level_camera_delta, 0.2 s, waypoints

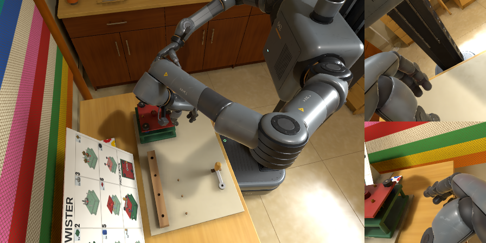R -50 712 728, 13 60 -79, -99 3 -14, 96, tips 17 -13 122, 29 106 123, 6 107 125, -18 107 121. L 18 662 440, -1 100 0, -90 -1 -43, 38, tips 16 -20 124, 26 -74 125, 6 -74 125, -13 -40 67. Base. Camera 827, 2 84 55, 100 -2 0

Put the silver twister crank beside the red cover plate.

R500500500500500500500t500500500 L525502468499505499501t500500500i500500500m500500500r500500500
